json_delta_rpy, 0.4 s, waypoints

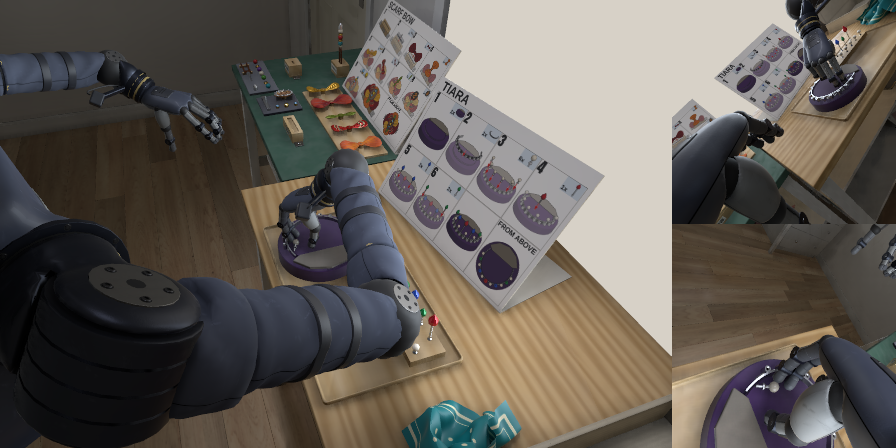R 538 37 56, 4 -3 -100, -9 100 -4, 30, tips 15 24 125, 24 69 125, 6 69 125, -10 40 66, -21 39 60. L 547 366 145, 15 -31 -94, -41 84 -35, 96, tips 15 12 123, 21 -106 124, 4 -106 125, -13 -107 122, -28 -104 102. Base. Camera 7 -477 738, 59 47 -66, 63 -78 1

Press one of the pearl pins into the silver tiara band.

{"right": {"position": {"x": -5.1, "y": -7.4, "z": -1.3}, "rotation": {"roll": -0.1, "pitch": 0.1, "yaw": 0.0}, "thumb": {"thumb_x": 0.0, "thumb_y": 0.1, "thumb_z": 0.0}, "index": {"index_x": -0.5, "index_y": -0.2, "index_z": 0.2}, "middle": {"middle_x": 0.0, "middle_y": -0.2, "middle_z": -0.7}, "ring": {"ring_x": 0.0, "ring_y": -0.2, "ring_z": 0.3}, "little": {"little_x": 0.1, "little_y": 0.0, "little_z": -0.7}}, "left": {"position": {"x": 0.1, "y": -0.1, "z": -0.1}, "rotation": {"roll": 0.2, "pitch": 0.1, "yaw": 0.5}, "thumb": {"thumb_x": 0.0, "thumb_y": -0.1, "thumb_z": 0.0}}, "base": {"forward": 0.1, "left": 0.0, "turn_left": 0.1}}
